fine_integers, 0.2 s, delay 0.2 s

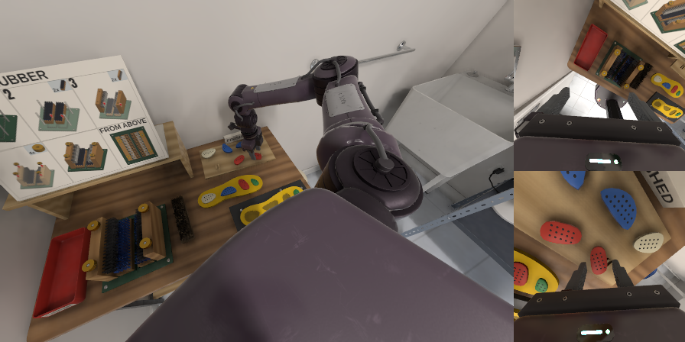R 458 -454 842, -9 -16 -98, 33 -94 12, 48. L 523 232 1221, 0 0 -100, 0 -100 0, 110. Base. Head -49 54. Camera 104 -56 1446, 38 -44 -82, -75 -66 0
45763,-45352,84230,29555,4973,-1686,4755,52290,23183,122094,-31405,-2,21,11000,0,0,0,-8507,9508

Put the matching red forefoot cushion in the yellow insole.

45780,-45429,84079,29563,4969,-1686,4755,52267,23184,122084,-31423,4,34,11000,5,4,5,-8503,9506
